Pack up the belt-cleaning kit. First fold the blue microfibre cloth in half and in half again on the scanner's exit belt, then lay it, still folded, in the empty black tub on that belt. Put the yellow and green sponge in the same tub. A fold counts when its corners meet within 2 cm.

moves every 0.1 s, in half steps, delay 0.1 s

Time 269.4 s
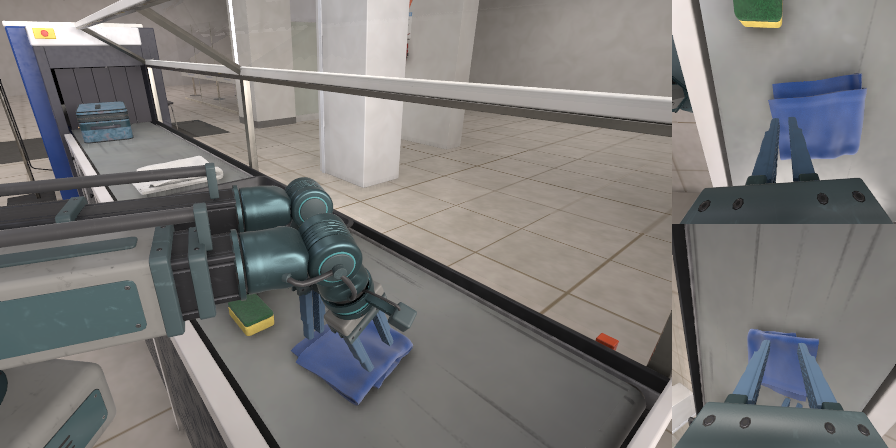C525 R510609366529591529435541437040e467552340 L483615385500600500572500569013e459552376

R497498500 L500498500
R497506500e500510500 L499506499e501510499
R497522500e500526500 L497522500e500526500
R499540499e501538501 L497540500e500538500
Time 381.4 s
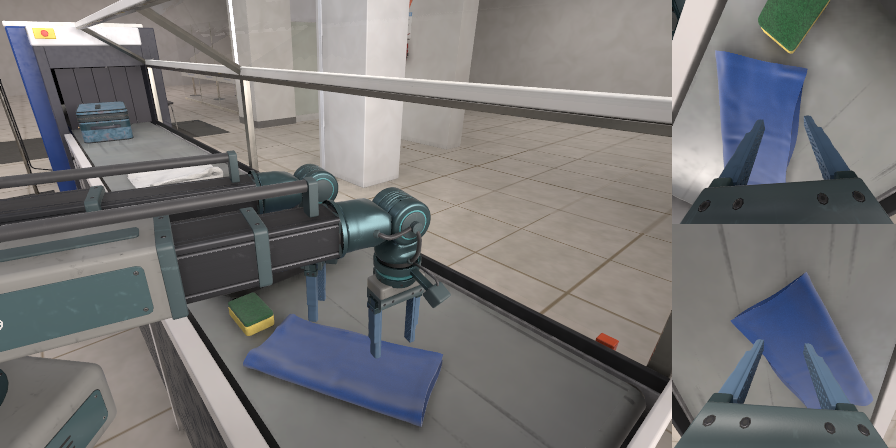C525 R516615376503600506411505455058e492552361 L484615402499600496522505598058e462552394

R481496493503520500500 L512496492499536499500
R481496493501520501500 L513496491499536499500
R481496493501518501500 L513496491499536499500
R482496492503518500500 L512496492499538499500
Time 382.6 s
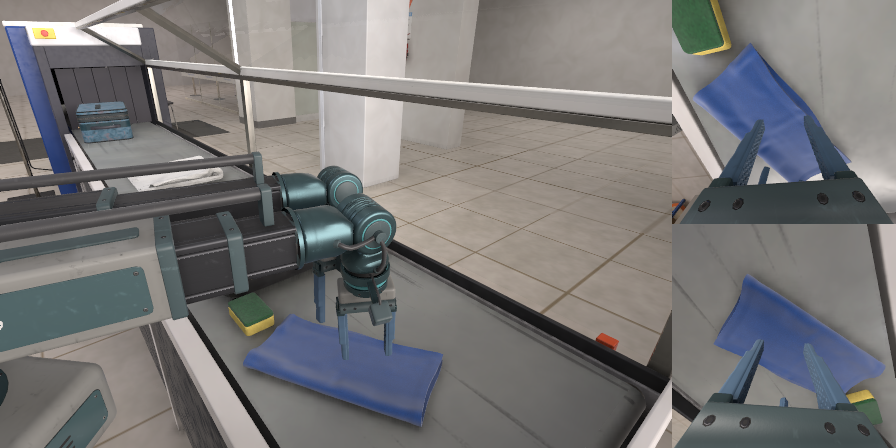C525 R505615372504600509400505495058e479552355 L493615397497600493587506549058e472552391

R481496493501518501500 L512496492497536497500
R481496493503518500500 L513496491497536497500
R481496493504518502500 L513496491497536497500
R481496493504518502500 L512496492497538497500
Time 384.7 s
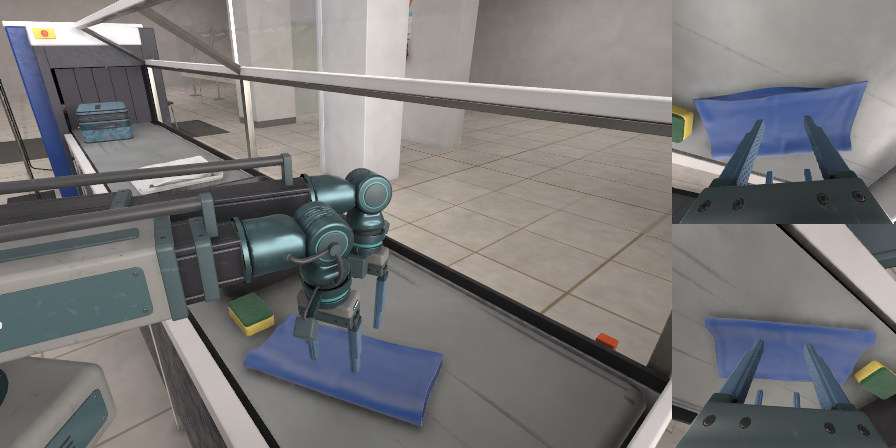C525 R492614367506599513408500539058e466552348 L503615392496599490592500461058e482552389

hold
hold
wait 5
R499500499 L497500500
R499514499e501518499 L497514500e499518501
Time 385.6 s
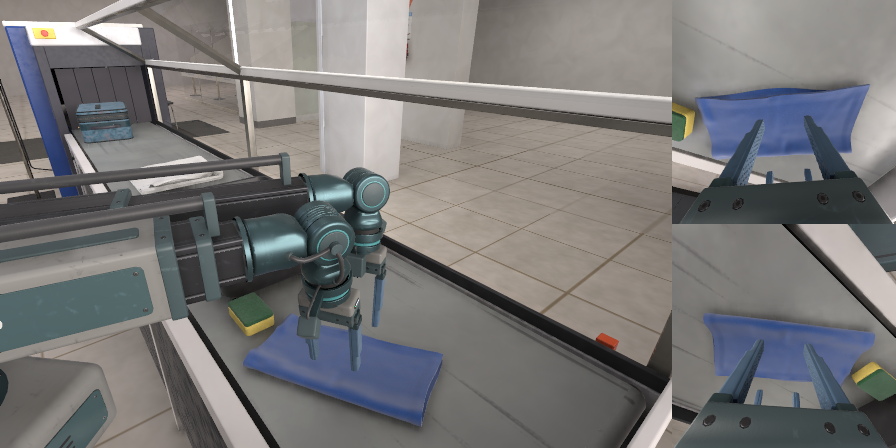C525 R493614368505599513407500536058e466552349 L502615393496599490593500463058e481552390

R497532500e500534500 L500532500e500534500
R497544500e501544501 L500544500e499544499
R499546499e501546501 L499546499e499546499
R499538499e501542499 L499538499e497542500
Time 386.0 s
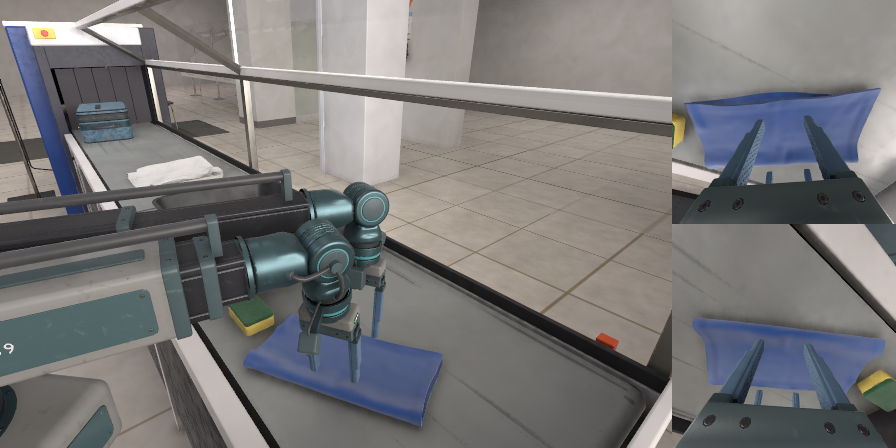C525 R492622368505599513407500536058e466558349 L503622393496599490593500463058e482558390

R499524499e501528499 L499524499e499528501
hold
hold
hold
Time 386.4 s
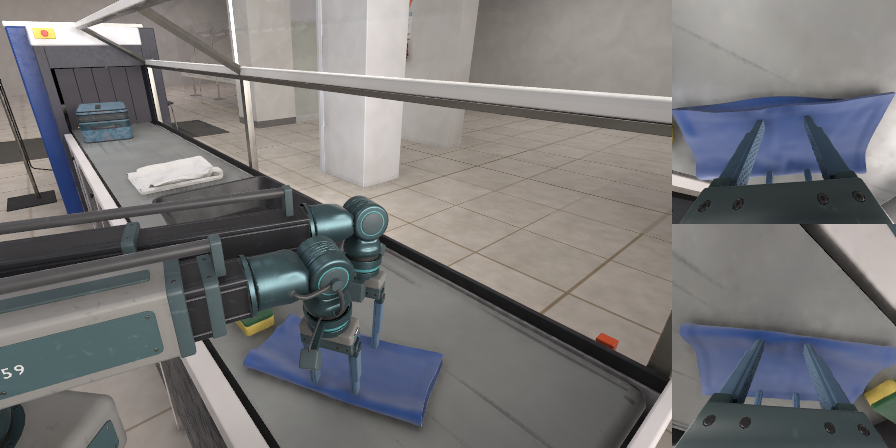C525 R492627368505599513407500536058e466564348 L503627393496599490593500463058e482564390

hold
R499496501
R499504501e501506501 L497502500e497506500
R497514500e500518500 L497514500e497518500
R499520499e501524499 L499520499e499524501
R499514499e501518499 L499514499e500518500
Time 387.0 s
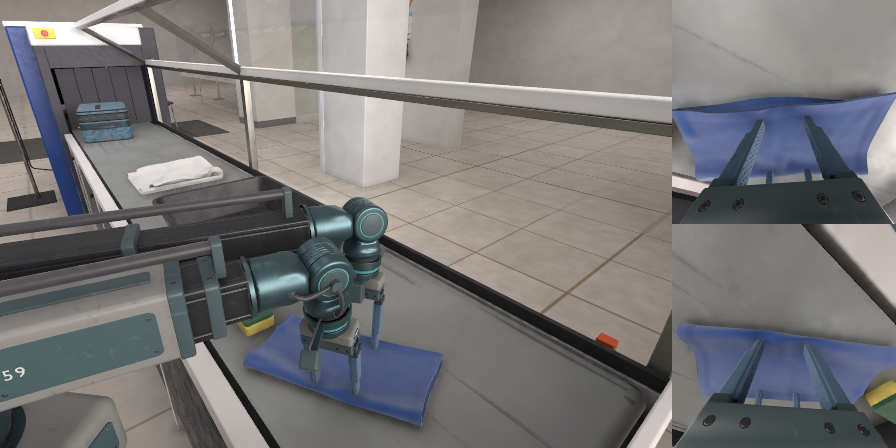C525 R492628368505599513407500536058e466566349 L502629393496599490593500463058e481566390

hold
L500500500500500500500
hold
hold
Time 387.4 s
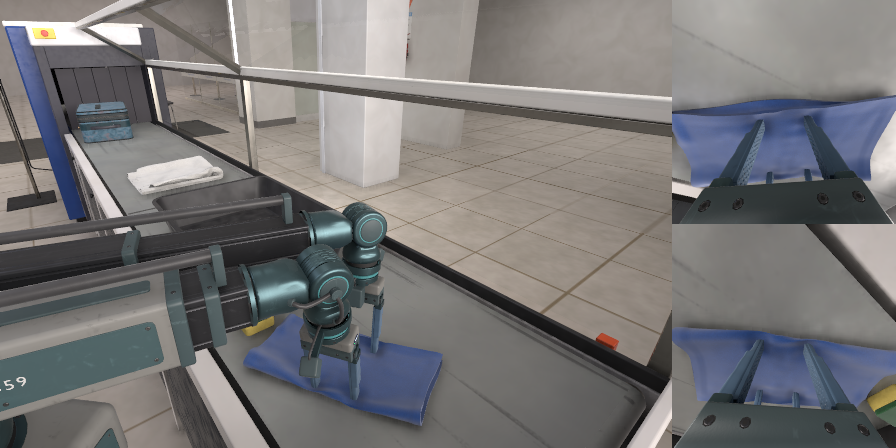C525 R492630368505599513407500536058e466568348 L502630393496599491593500463058e482568390

R500500500499500499494 L500500500500500500494
hold
hold
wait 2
R500500500500500500494 L500500500499500499494
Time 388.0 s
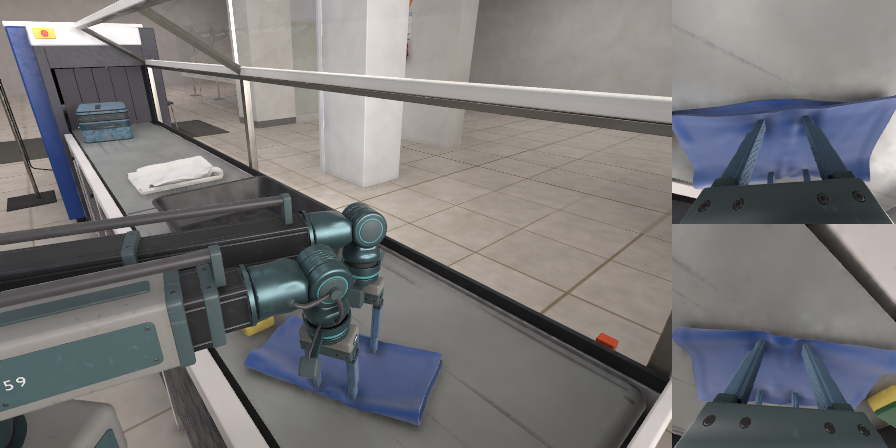C525 R492630368505599513407500536053e466568348 L502630393496600491593500463055e482568390

hold
R500500500499500499494 L500500500500500500494
L501500499
R503500500499500501494 L501500499499500499494
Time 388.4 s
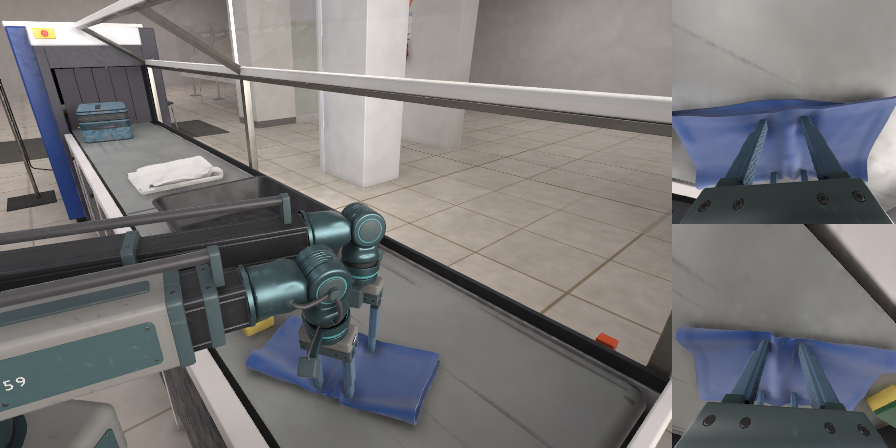C525 R492630368506599513407500536043e466568348 L502630393496600491593500463049e481568390

hold
R503500500499500499494 L501500499500500500494
hold
R500500500500500500494 L504500499497500500494
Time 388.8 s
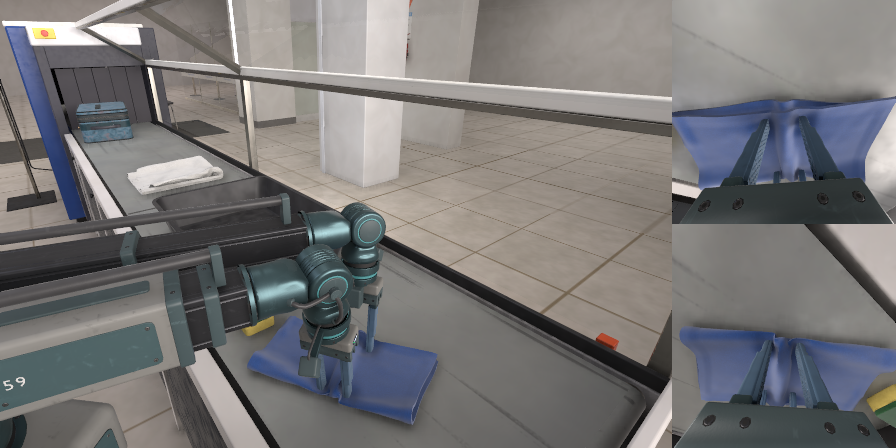C525 R492630368505599513407500536034e466568349 L502630393496600491593500463043e481568390

hold
R501500499500500500494 L501500499500500500494
hold
R503500500499500499494 L501500499500500500494
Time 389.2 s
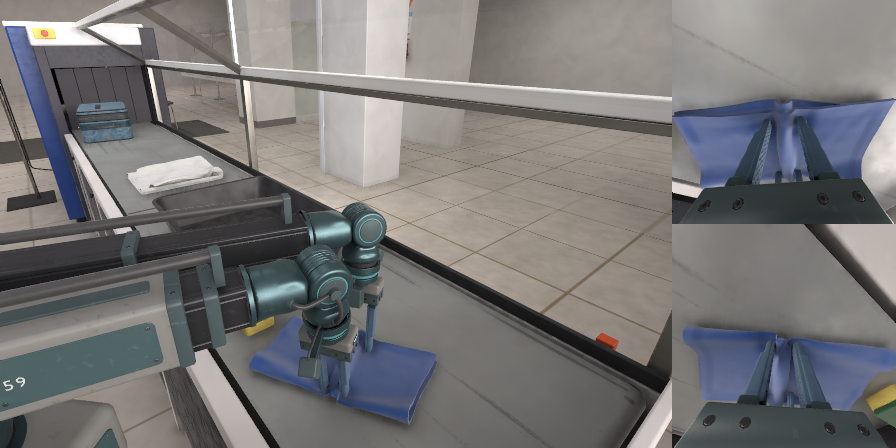C525 R492630368505599514407500536025e466568348 L502630393496600491593500463038e482568390

hold
R500500500499500501494 L500500500499500499494
hold
R501500501500500500494 L501500501500500500494
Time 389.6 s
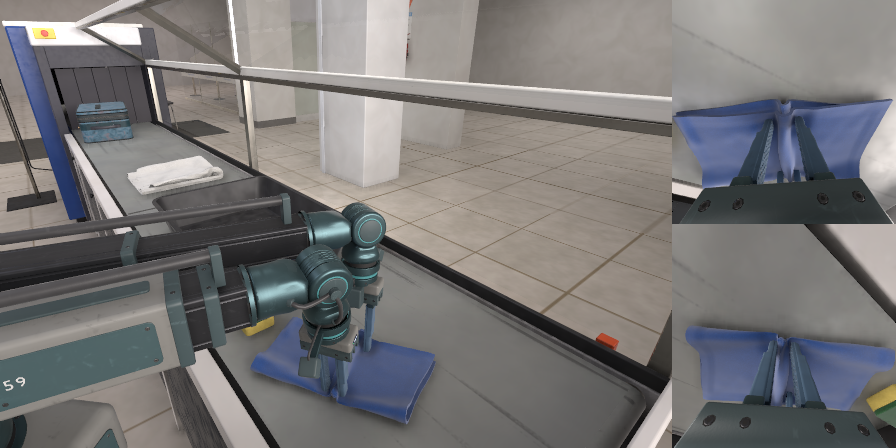C525 R492630368505599513407500536019e466568348 L502630393497600491593500463031e481568390

hold
L503500500500500500494
hold
R500500500499500499494 L503500500499500499494
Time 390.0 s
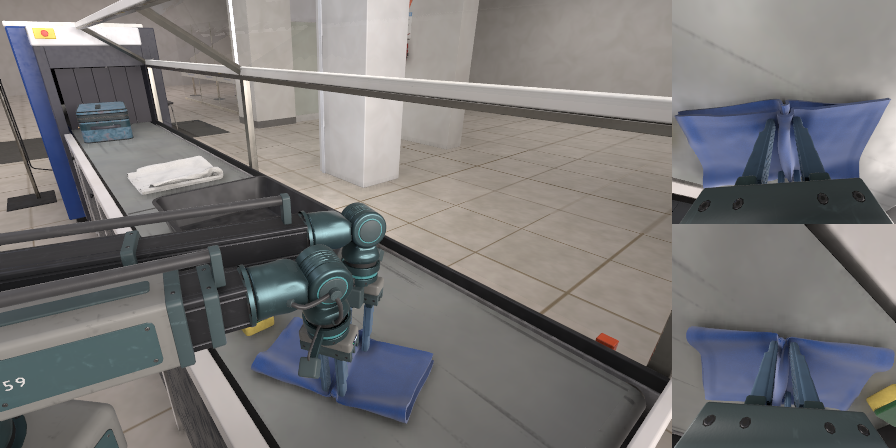C525 R492630368505599514407500536017e466568348 L502630393496600491593500463026e481568390

hold
L501500501500500500494
hold
R501500501499500501495 L503500500500500500494
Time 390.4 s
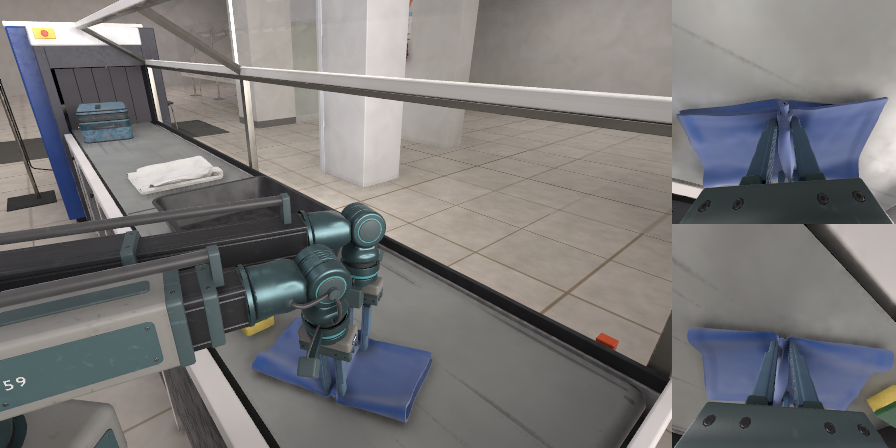C525 R492630368506599513407501536015e466568348 L502630393496600491593500463020e481568390

R501500501499500501504
L501500501500500500494
hold
hold
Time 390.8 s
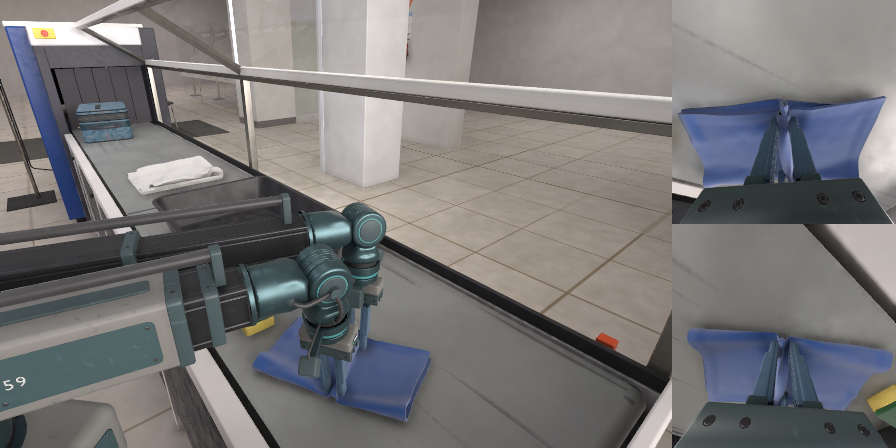C525 R492630368505599513407500536015e466568349 L502630393496600491593500463015e481568390

hold
L501500501500498500495
L501500501500498500504
L501500501500500500504
hold
L501500501500500500504
R504498502503498497500 L503500503495498497500
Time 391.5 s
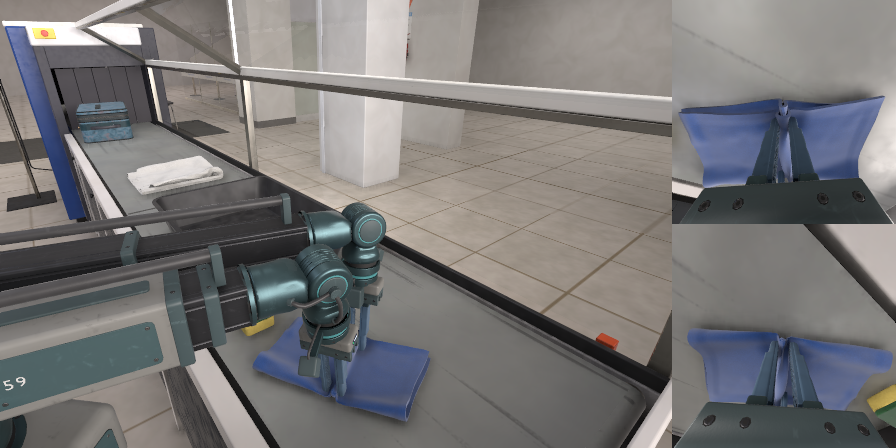C525 R492630368505599513407500536015e466568349 L502630393496600491593500463012e481568390

R508496506507496493500 L505496509483496493500
R512494513513494488504 L506492516477492486504
R517488519516490485500 L510488523479488476500
R519484521518488484500 L508484527485486471504
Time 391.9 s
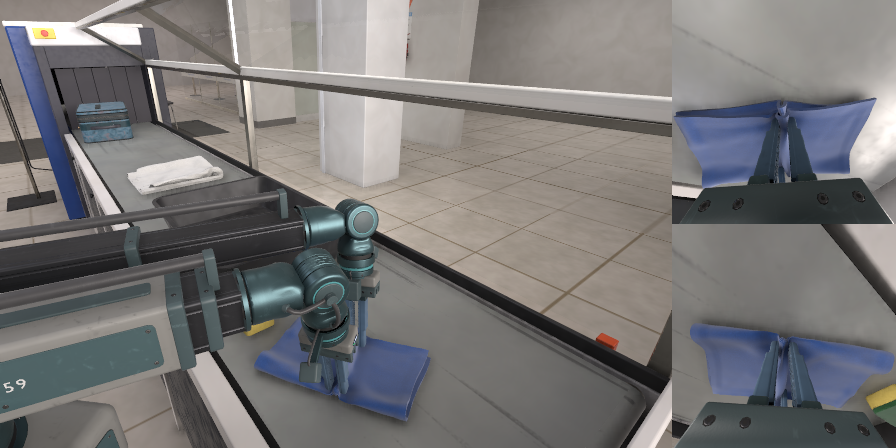C525 R494629369510598520406503533013e465568347 L503630395504598479594490468010e479568396

R520482520517488483500 L507482526489484470500
R519480518515490481504 L507480526496482469500
R517480519513490481500 L506480524502482469500
R515482516510490484500 L504480523504484475500
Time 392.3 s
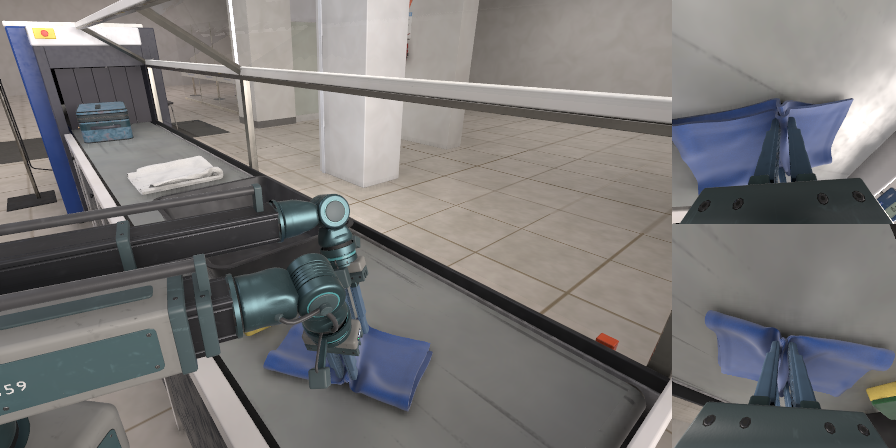C525 R498627374519593532404511526012e463568344 L505627400527593475592468480010e467568404

R508488509 L501488513504492486500
L500494503
L500496500
hold
hold
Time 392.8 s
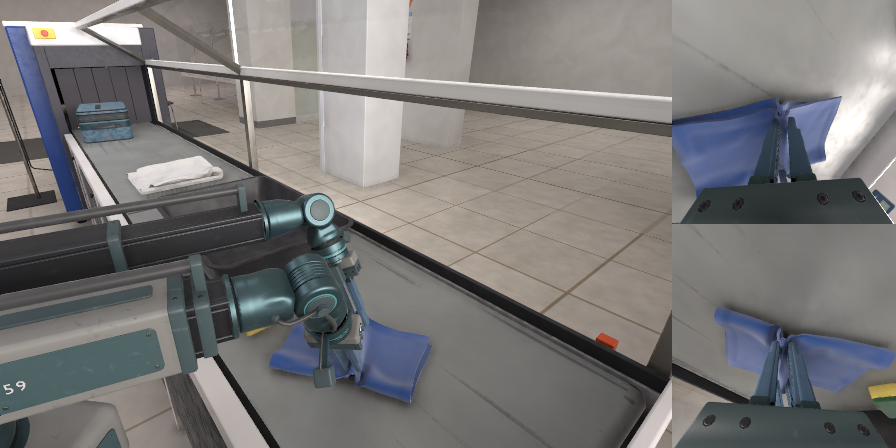C525 R500625376523591536404515523012e462568343 L505625402536591478590460484010e460568404

R508490509503494492500 L502488511508490488500
R519482521507488483500 L507480523514482477500
R524476527507486478500 L508476530517476474500
R525474528507486475500 L509474532520474477500
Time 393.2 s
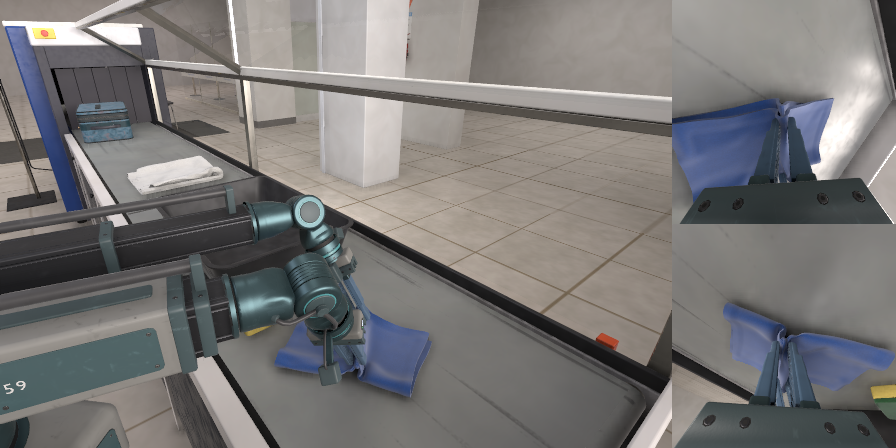C525 R503623379528588540404522519012e462568343 L506623405547587487587452488010e456568402

R526472530507486475500 L509474532521474479500
R528472531506486476500 L508472533522474483500
R530472534504484475500 L511472536524474484500
R532470536505484472500 L512470538522472486500
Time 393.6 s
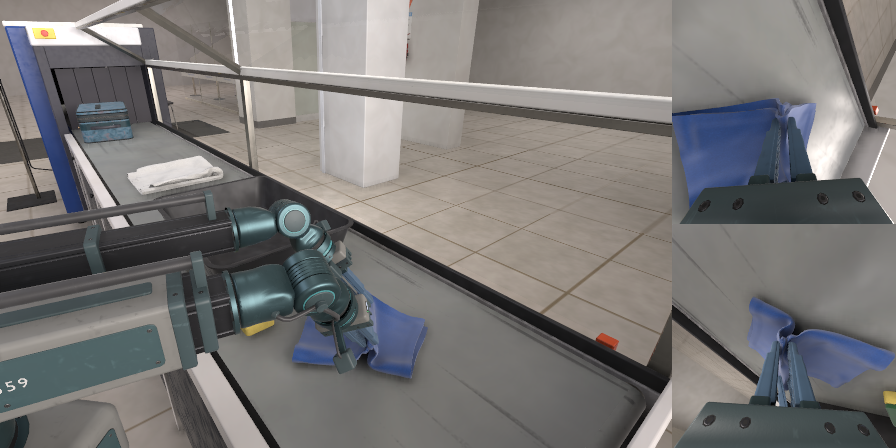C525 R509618385537580546408537510011e462568345 L509618413559580511581441496010e450568395

R534468539503484470500 L512468538522470486500
R536466543502484469500 L512466540522470486500
R538462546501482467500 L514464543519470486500
R541460549499482466500 L514462546516468485500
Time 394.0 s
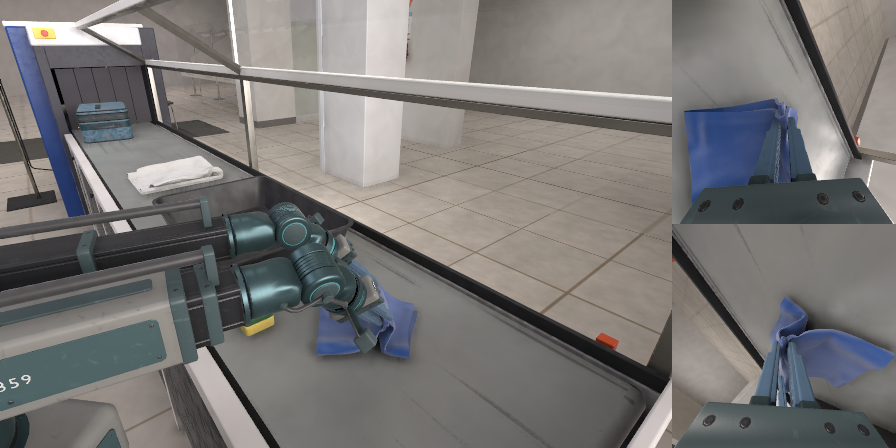C525 R516613394547571553417556500011e463568349 L512613421561570535575433503010e450568389

R544458552499482466505 L514460546514468482500
R546458555498482464500 L516458545511472479500
R546456558498484464500 L517458546507474478500
R545456559497484463500 L518458548504476475500
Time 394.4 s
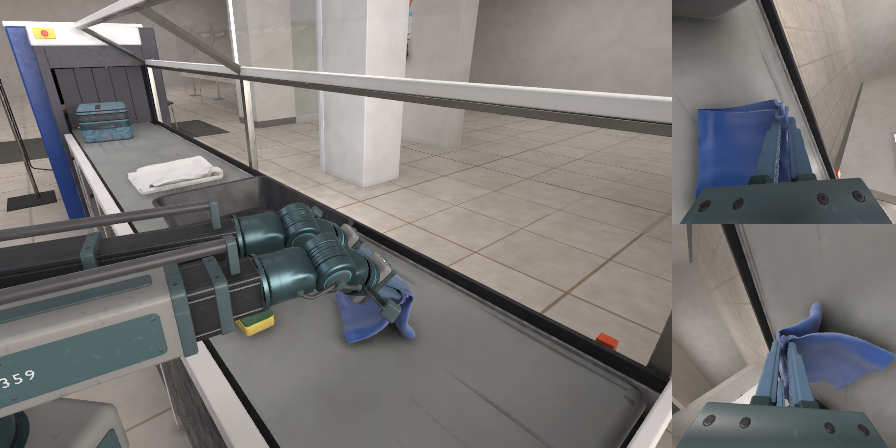C525 R526605406556559559434574489010e468568355 L516605431560558554564424512010e454568387

R546454561495484464505 L518456548502478472500
R544454562495484464500 L517454546498482467500
R544454562495486464500 L517454546495484464500
R543456561496486466500 L517456544495486467500
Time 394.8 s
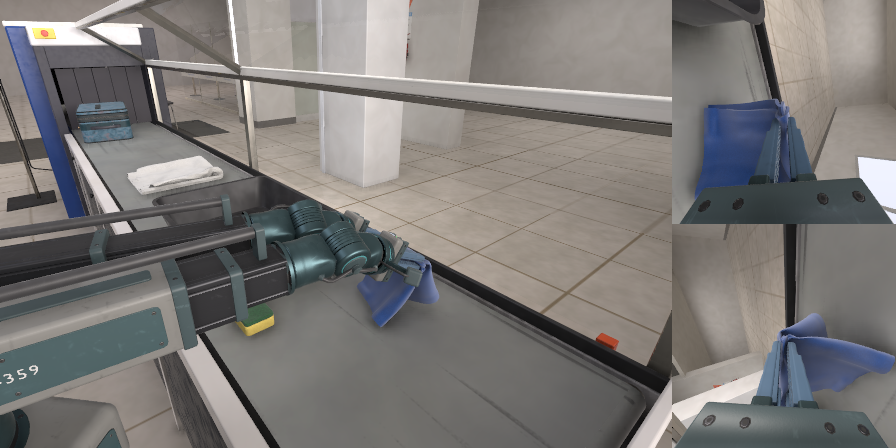C525 R536597419562546564457588479009e474568364 L520597441563545563543412520009e458568390

R534462550496490471505 L514464533496490474500
R522472534497494479500 L510474523496492480500
R509482516 L502482511
R503490503500498497500
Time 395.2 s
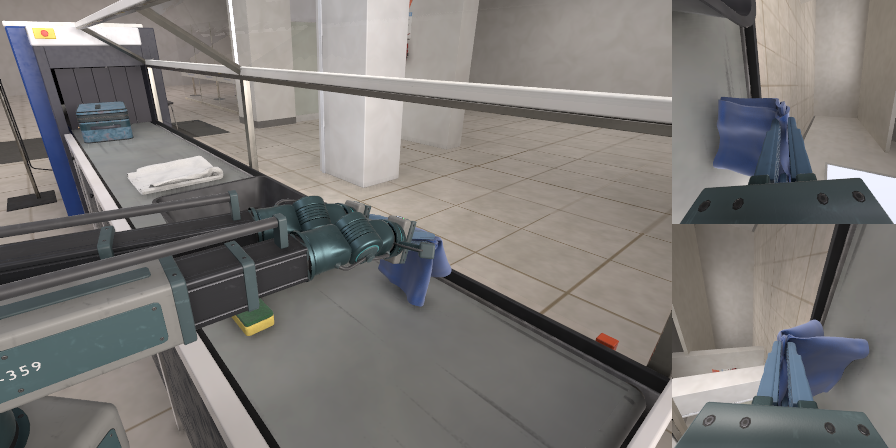C525 R543591429565536567475593474008e481568373 L523591448565536567525407526009e460568395

hold
L499494499500500500500
hold
L497496500
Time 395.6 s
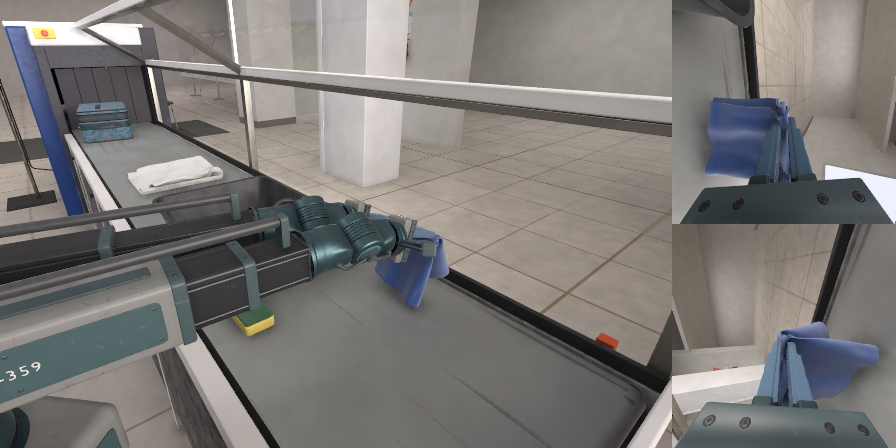C525 R543591429565536567475593475008e481568373 L523591448566536567525407525009e459568395

hold
hold
hold
hold
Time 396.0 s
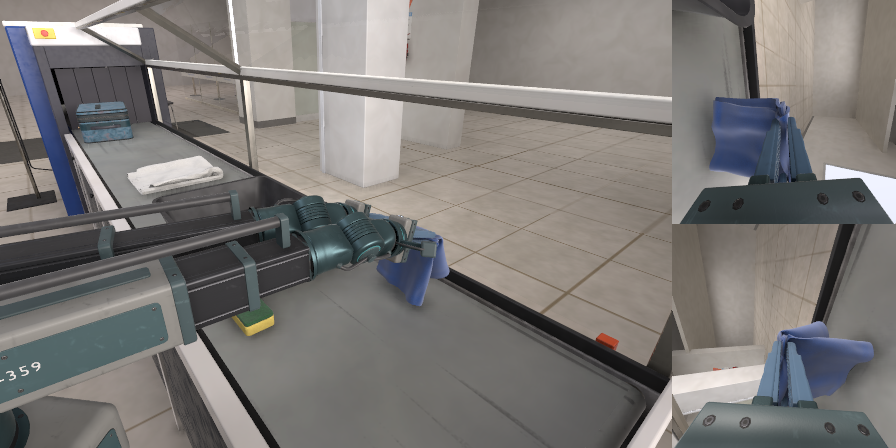C525 R543591429565536567475593475008e481568373 L523591448566536566525407526009e459568395

hold
hold
hold
hold
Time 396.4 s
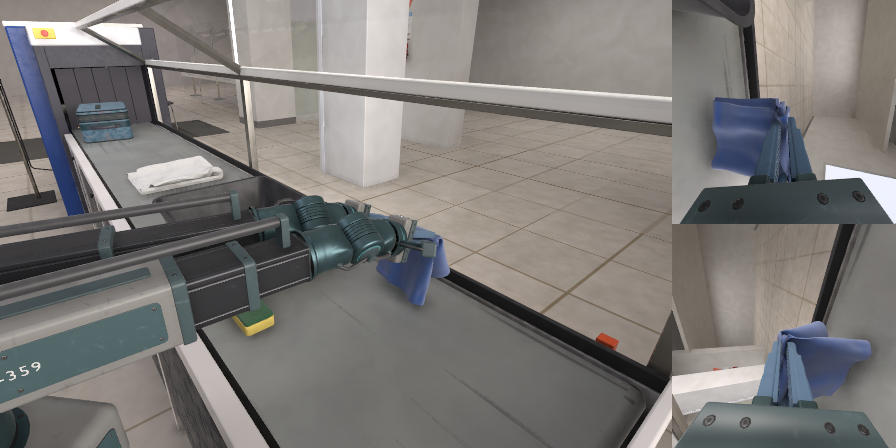C525 R543591429565536567475593475008e481568373 L523591448566536566525407526009e459568395

hold
hold
hold
hold
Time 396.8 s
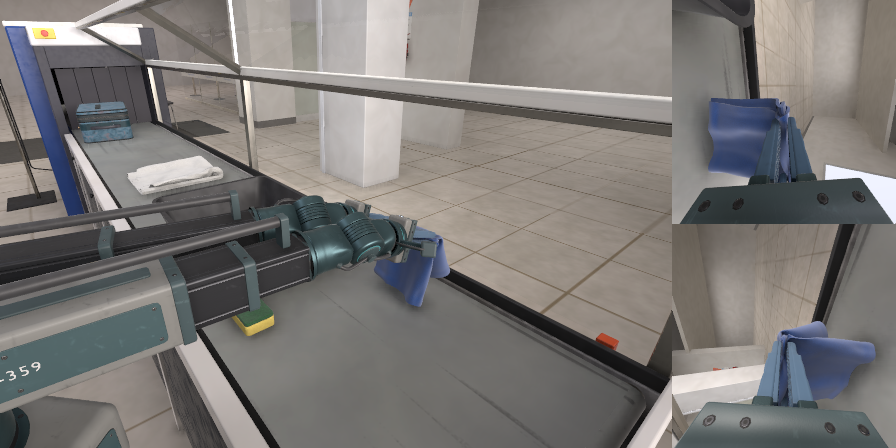C525 R543591429565536567475593475008e481568373 L523591448566536566525407526009e459568395

hold
hold
hold
hold
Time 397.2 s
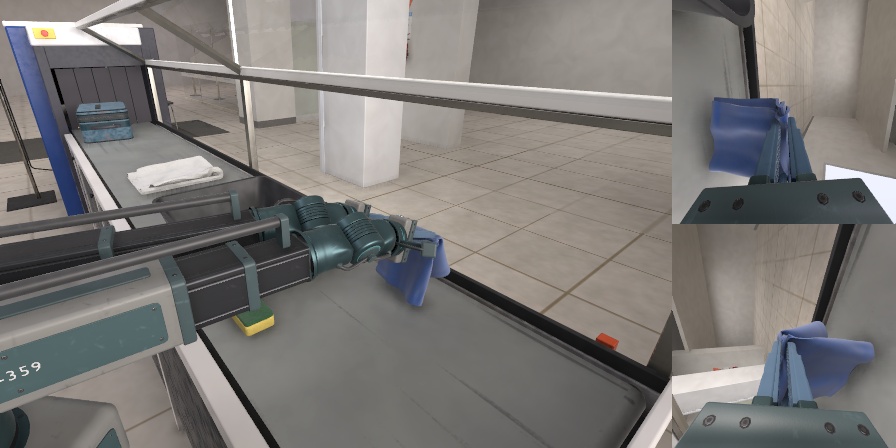C525 R543591429565536567475593475008e481568373 L523591448566536566525407526009e459568395

hold
hold
hold
hold
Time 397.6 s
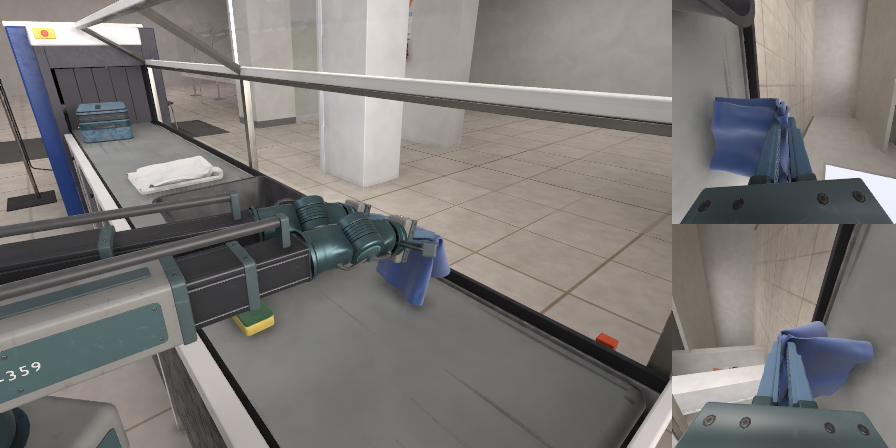C525 R543591429565536567475593475008e481568373 L523591448566536566525407526009e459568395

hold
hold
hold
hold
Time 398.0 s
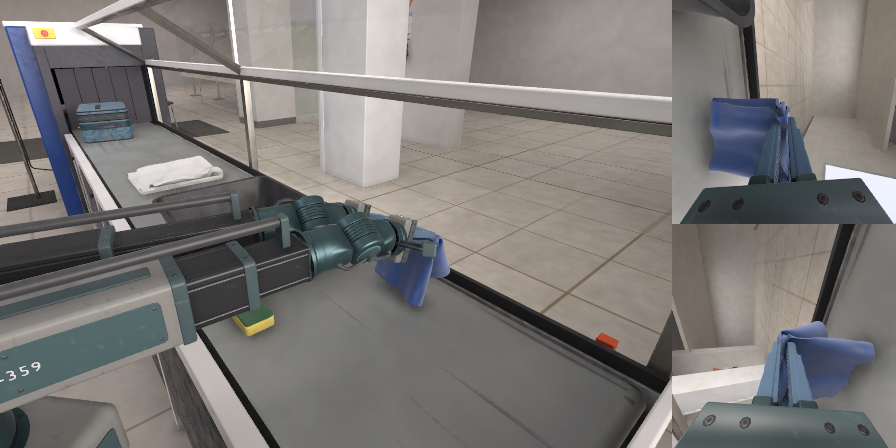C525 R543591429565536567475593475008e481568373 L523591448566536566525407526009e459568395

hold
hold
hold
hold
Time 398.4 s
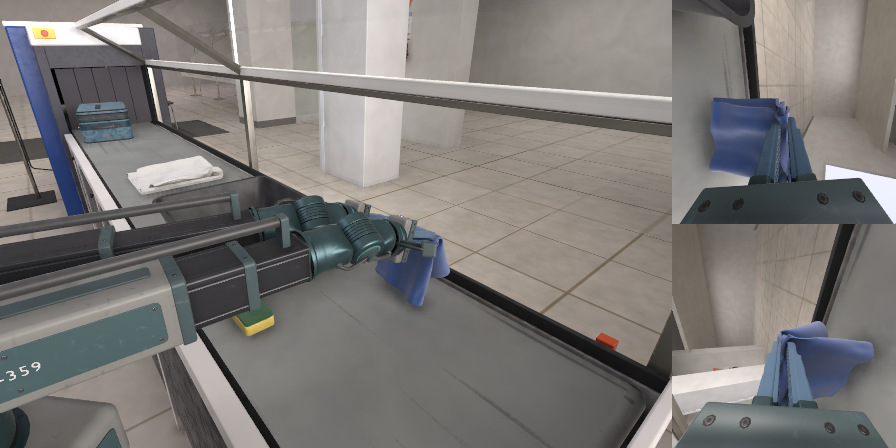C525 R543591429565536567475593475008e481568373 L523591448566536566525407526009e459568395

hold
hold
hold
R480518480493500507500 L480516480493500507500
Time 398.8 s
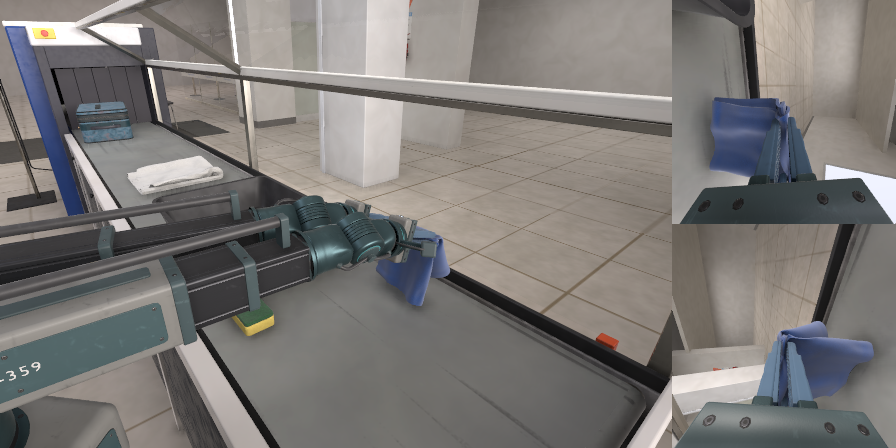C525 R543591429565536567475593475008e481568373 L523591448566536566525407526009e459568395

R464540462484500515500 L463540464484500515500
R456548453479502519500 L455550455480498520500
R457552455478502520500 L456552456479498521500
R457554455476500521500 L456554456479500521500
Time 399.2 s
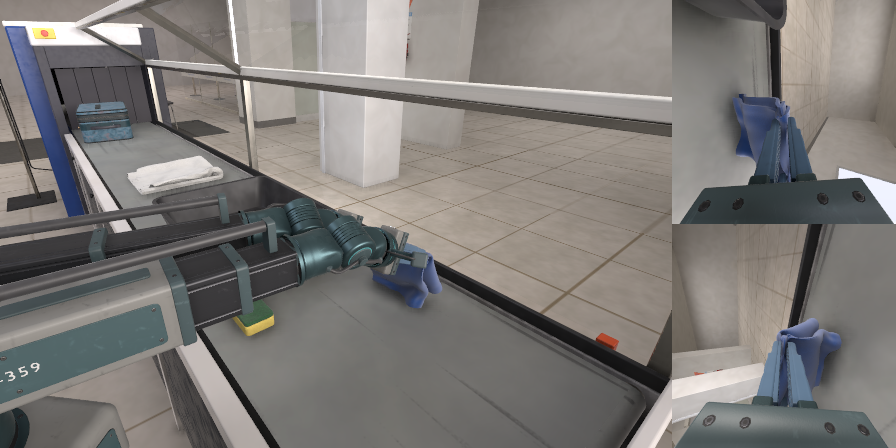C525 R534601421560552561464586463008e476568368 L515601440560552561536414537009e455568391

R457554455477500523500 L456554456477500523500
R457552455476500524500 L456554456476500524500
R456552453475500523505 L455552455476500524500
R455550452473500524500 L453550453474500525500
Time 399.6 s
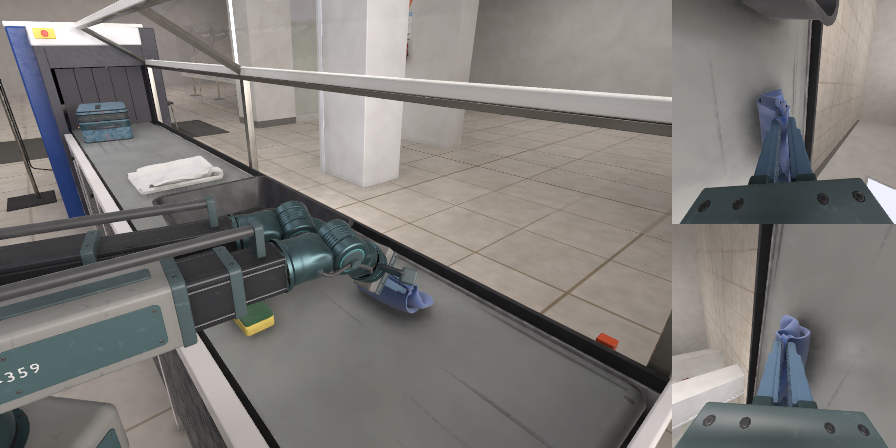C525 R525613411549570551451571449008e473568365 L506613430550571551549429550009e452568388

R455548452474500525500 L453548453474500525500
R455544452474500525500 L453544453474500525500
R452540452473500524500 L450540453474500525500
R449534449473500524500 L449536452474500525500
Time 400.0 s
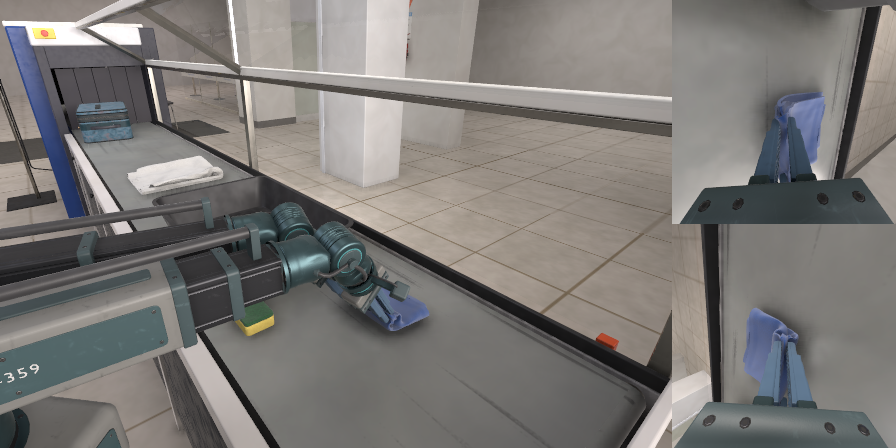C525 R517621403537585538441553439007e473568365 L497622422537585538559447560009e451568387

R451530450476502524500 L449530452476500524500
R461520459480500520500 L460520461480498520500
R475512472485500513500 L472512474486498515500
R487506485491500508500 L487504488
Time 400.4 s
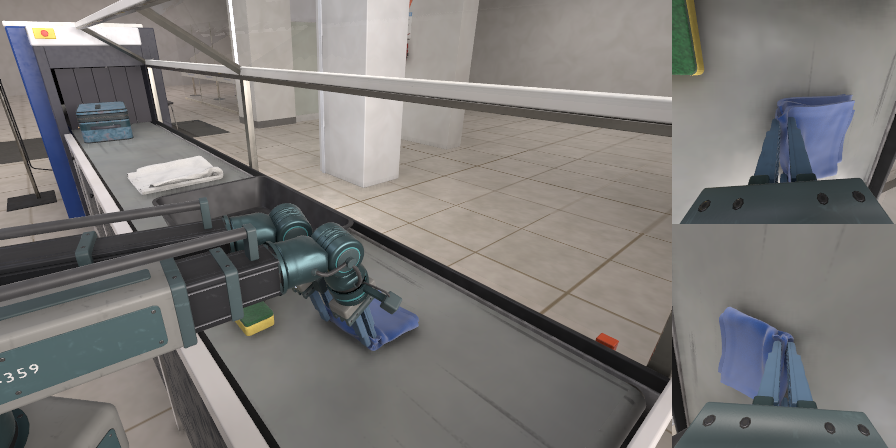C525 R508627393523594525435534432008e472568364 L488627412523594524566467567010e451568387

L495500497497500503500
hold
hold
hold
R489488491508500491500 L490494495504500499500
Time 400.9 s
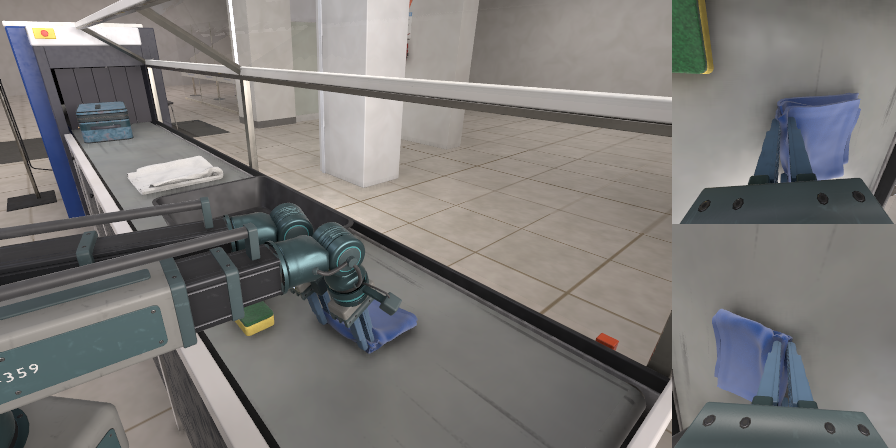C525 R507628393522595523434531432008e472568364 L487628411522595521567470568010e451568387

R483478483517500483500 L484490488507500493500
R483474483518500481500 L482488486507498493500
R491478490514500485500 L488490492504498496500
R496486496 L496494498503500497500
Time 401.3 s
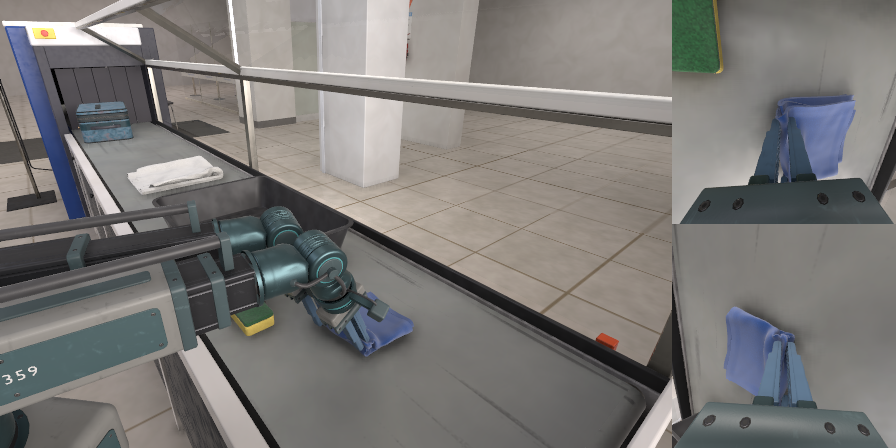C525 R505625390530590531437543435007e464568357 L485627409525594524566465567010e447568383

hold
R500494500501500499500 L499496501
hold
hold
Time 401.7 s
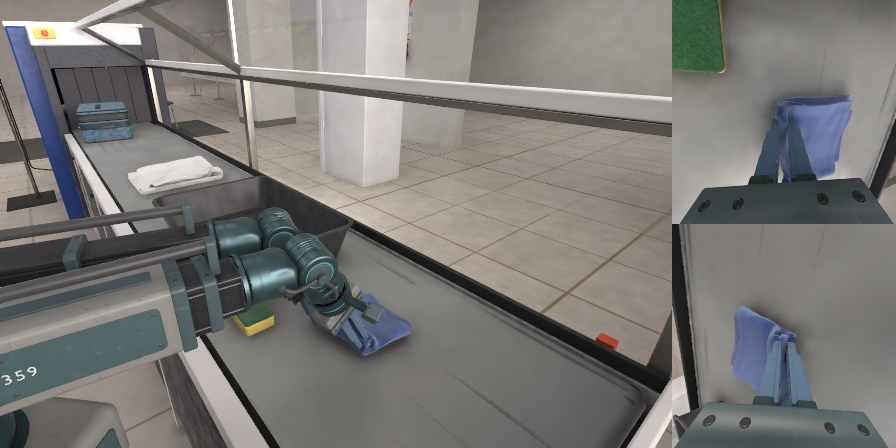C525 R504623390533588534439547437007e462568355 L485627409526593525565464567009e446568383

R509486510506500492500 L508484512512500489500
R521474521514500485500 L518468524522500480500
R527466527518500481505 L525458528527500473500
R529462530520500480500 L529452530527498473500
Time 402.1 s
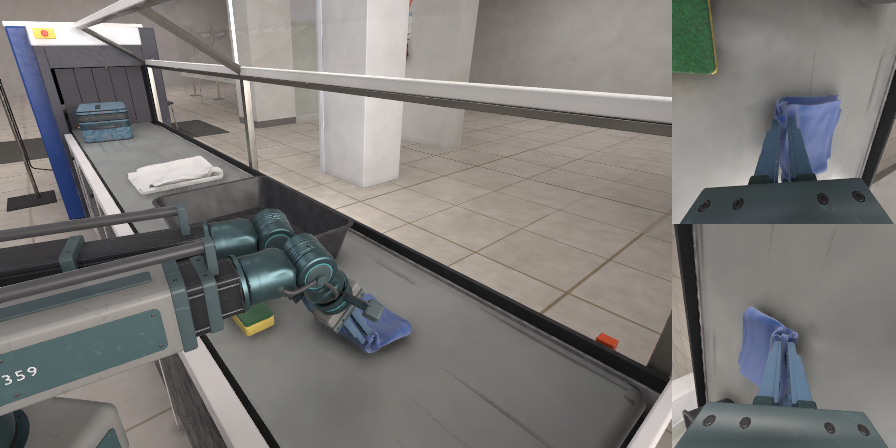C525 R506621392537585538441553439007e461568355 L487624411532589532562454563009e444568381

R533456535521500479500 L533448535527498473500
R537452539523500477500 L536442538527500473500
R540446542524500476500 L540438542529500472500
R543440545526500475500 L543434545529500472500
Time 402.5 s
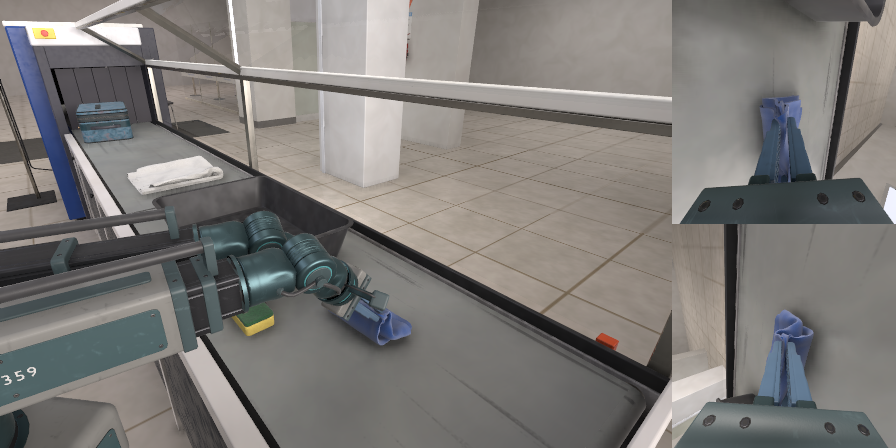C525 R515612400550570551452571449007e462568355 L495613420549571550550430551009e441568379

R545436548526500475500 L545432548527500473500
R547434550524500476500 L547432550526500475500
R548434548525500477500 L547432550526500475500
R545434545524500479500 L544434547523500477500
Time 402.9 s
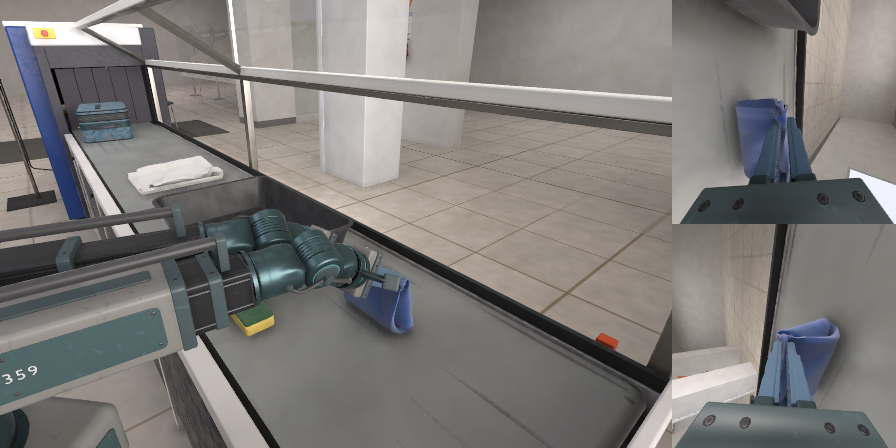C525 R525600411560550562465586464006e466568359 L506600430561550561535414536009e445568382

R535446536518500481500 L533446537519500483500
R523460525512500487500 L523462525513500488500
R511476512 L511478512
R503488503503500497500
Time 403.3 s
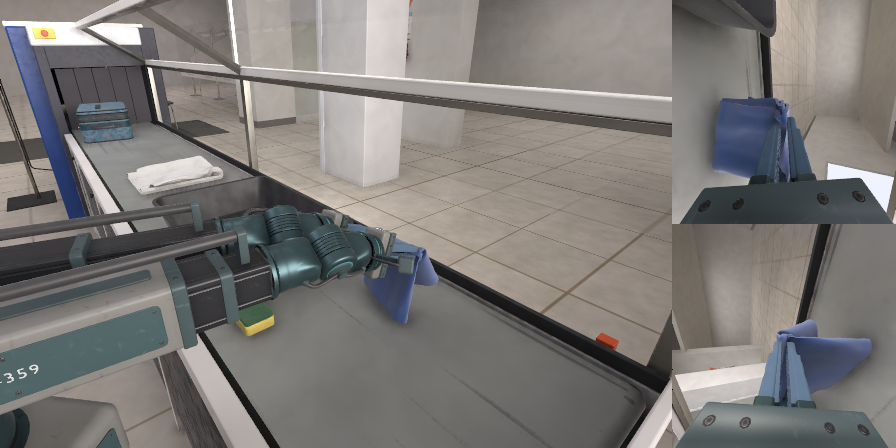C525 R532591418565537567475593473006e470568362 L512591437565537566526407526009e448568385

L497494500
hold
hold
hold
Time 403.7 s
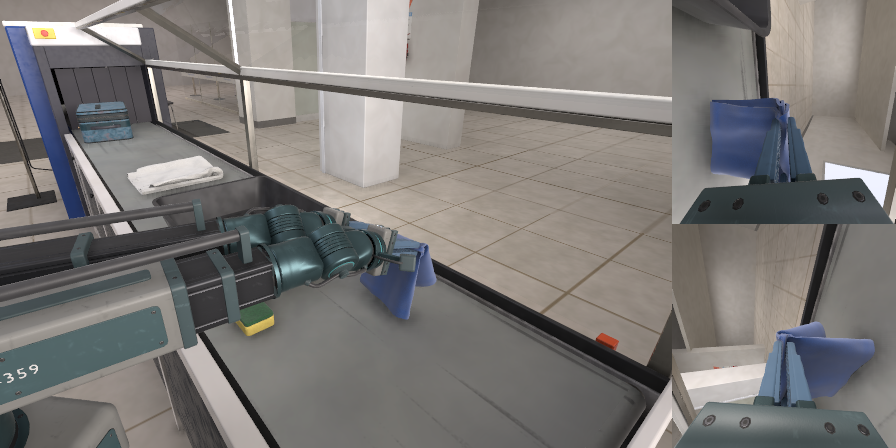C525 R532590418565535567476594475006e470568362 L513591437566535566525406525009e448568385

hold
hold
hold
hold
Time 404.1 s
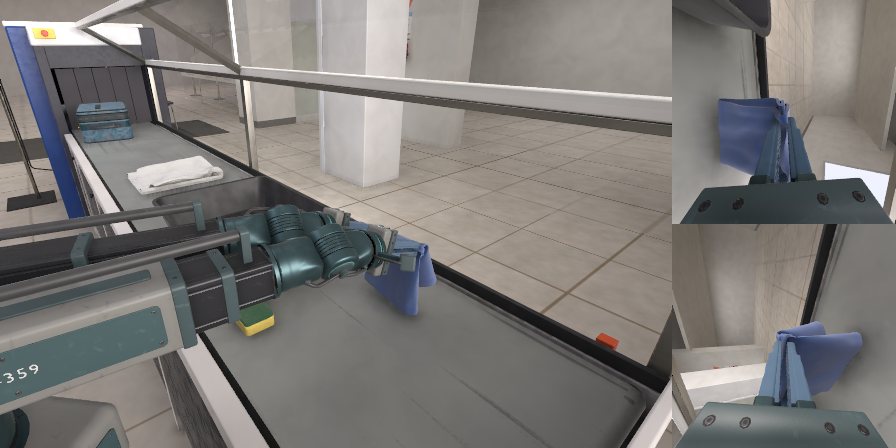C525 R532591418565535567476594475006e470568362 L513591437566536566525407525009e448568385

hold
R484516485493502507500 L484516485493498507500
R472538471485502513500 L469536471485498513500
R465544464482500516500 L464544465483500517500
